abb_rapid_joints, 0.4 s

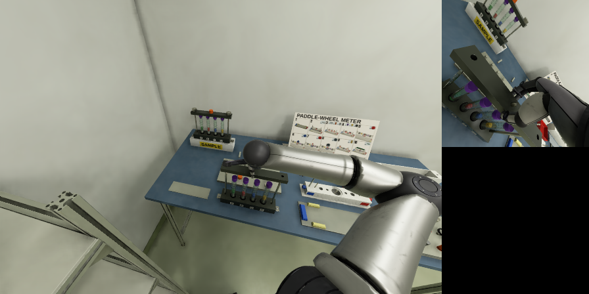R joints 151 78 37 131 -115 -92 84, 419 -302 1078, -6 -9 -99, 78 -63 1, 30, tips 13 17 105, 20 59 105, 6 60 106, -9 36 47. Torso joints 826. Base. Head -24 40. Camera 128 -37 1509, 70 -31 -64, -41 -91 0
MoveAbsJ [150.6,77.6,37.5,130.5,-114.7,-91.7,84.1], vmax, fine, tool0;
g_MoveTo 30.2;
Set_thumb [12.7,16.7,104.5];
Set_index [20.3,59.3,105.4];
Set_middle [6.0,59.8,105.6];
Set_ring [-8.6,36.0,46.5];
Set_torso [825.9];
Set_base [0.0,0.0,0.0];
Set_head [-24.1,39.9];

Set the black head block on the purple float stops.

MoveAbsJ [149.9,77.8,36.7,130.9,-115.9,-90.9,84.9], vmax, fine, tool0;
g_MoveTo 15.1;
Set_thumb [15.7,44.8,95.5];
Set_index [18.6,43.8,101.1];
Set_middle [4.9,46.0,100.6];
Set_base [0.1,-0.1,0.0];
